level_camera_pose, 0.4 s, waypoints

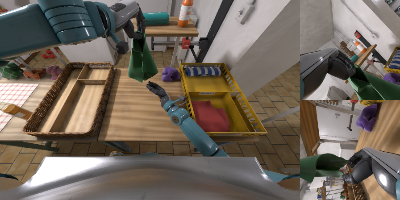R -3 411 357, -84 -40 36, 12 51 85, 36, tips 15 22 124, 21 72 125, 4 72 125. L -37 172 391, 28 80 53, -39 60 -70, 3, tips 18 -40 122, 22 -58 125, 4 -59 125. Base. Head 0 57. Camera 582, 0 84 54, 100 0 0
R499603339416460536512551585036t500500500i500500500m500500500 L491543348528580553461560430003t500500500i500500500m500500500 B500500500 E500500

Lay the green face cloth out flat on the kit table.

R489597345415460536512551585036 L491543348528580553461560430000t499488495i499511496m500505498
